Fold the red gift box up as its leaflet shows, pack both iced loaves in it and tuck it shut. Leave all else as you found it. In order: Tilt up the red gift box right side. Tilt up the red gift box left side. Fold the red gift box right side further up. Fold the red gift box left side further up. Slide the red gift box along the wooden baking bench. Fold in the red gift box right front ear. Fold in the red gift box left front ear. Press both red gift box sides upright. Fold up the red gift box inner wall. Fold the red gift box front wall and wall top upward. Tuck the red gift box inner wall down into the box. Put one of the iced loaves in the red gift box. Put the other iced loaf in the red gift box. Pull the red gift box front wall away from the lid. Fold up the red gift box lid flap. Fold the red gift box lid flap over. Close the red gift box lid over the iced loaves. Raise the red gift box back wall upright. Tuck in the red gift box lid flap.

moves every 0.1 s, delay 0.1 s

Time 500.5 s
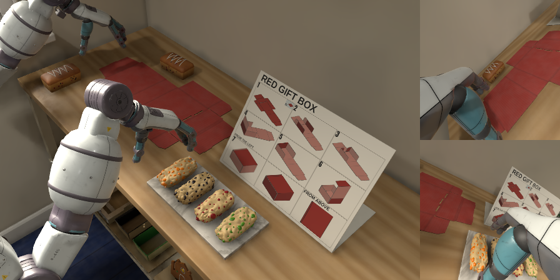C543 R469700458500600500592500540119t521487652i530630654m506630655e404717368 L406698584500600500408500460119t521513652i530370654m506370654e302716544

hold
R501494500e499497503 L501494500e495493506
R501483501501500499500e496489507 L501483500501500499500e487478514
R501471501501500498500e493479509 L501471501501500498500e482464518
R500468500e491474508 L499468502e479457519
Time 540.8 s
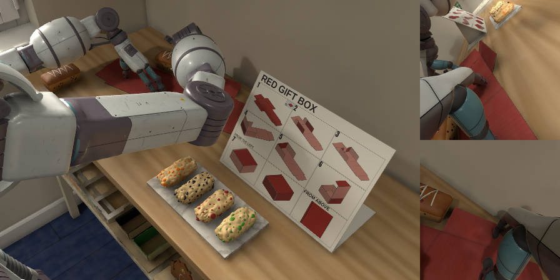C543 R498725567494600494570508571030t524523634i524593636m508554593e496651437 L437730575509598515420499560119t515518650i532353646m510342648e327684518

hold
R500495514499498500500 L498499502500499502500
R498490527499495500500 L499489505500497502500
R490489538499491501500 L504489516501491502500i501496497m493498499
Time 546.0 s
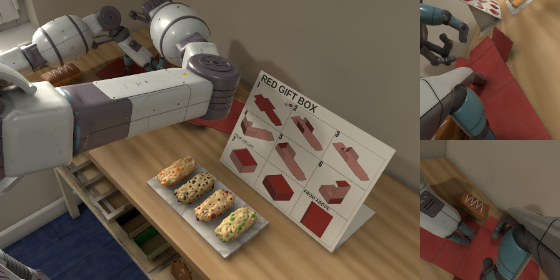C543 R467704559491598484553519583030t524523634i524593636m508554593e501636441 L439730583506598517410498544119t517517650i533348643m508342649e330684518

R480507469515499491500e518513468
R479511468515499491500e513516471
R479511469515500491500e509518474
R481514470514500491500e505521478
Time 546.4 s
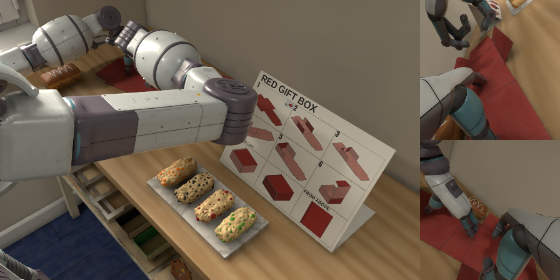C543 R459706546505600507553491584030t524523634i524593636m508554593e509641427 L440730583506598517410498544119t518517650i533348643m508342649e330684518

R484523474514500491500e501526481
R486531480513500492500e496529484
R492538489510500493500e492529488
R496537496507500495500e490524492
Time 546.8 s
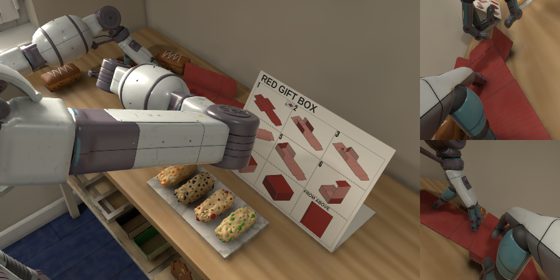C543 R453714537516595527551469580030t524523634i524593636m508554593e510651419 L439730583506598517410498544119t517517650i533348643m508342649e330684518

R499526500504500497500
R500511501
hold
hold
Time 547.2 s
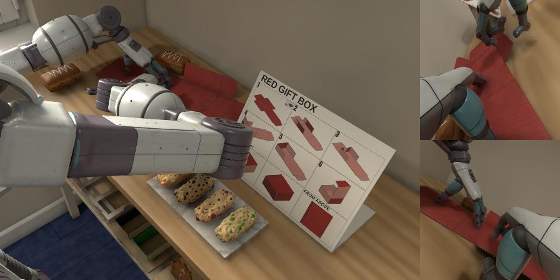C543 R452722536520593532549462578030t524523634i524593636m508554593e508657416 L440730583506598517410498544119t518517650i533348643m508342649e330684518

hold
hold
R501503502
R502503502
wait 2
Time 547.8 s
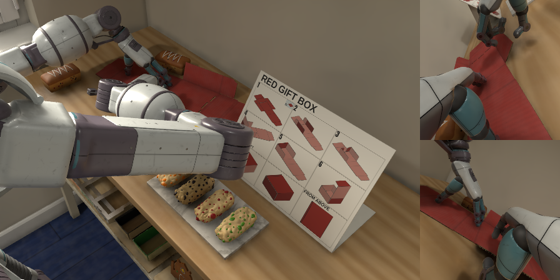C543 R453722536520593532549462579030t524523634i524593636m508554593e508658416 L440730583506598517410498544119t518517650i533348643m508342649e330684518

R501503503
R502508506
R504513510501501499500
R508511515
R511504519502500499500e498498507
